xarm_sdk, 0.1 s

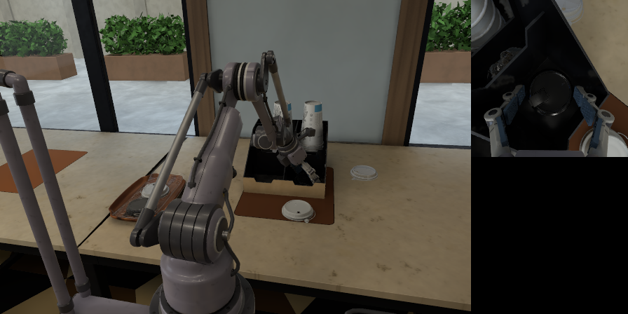R 658 -133 39, 33 -40 -86, -77 -64 0, 85. Camera -378 -170 593, 88 24 -42, 24 -97 -5
arm.set_servo_cartesian([658.0, -132.7, 39.1, 179.8, -31.1, -50.1])
arm.set_gripper_position(685)

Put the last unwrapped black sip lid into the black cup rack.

arm.set_servo_cartesian([658.0, -132.7, 47.6, 179.8, -31.0, -50.2])
arm.set_gripper_position(748)
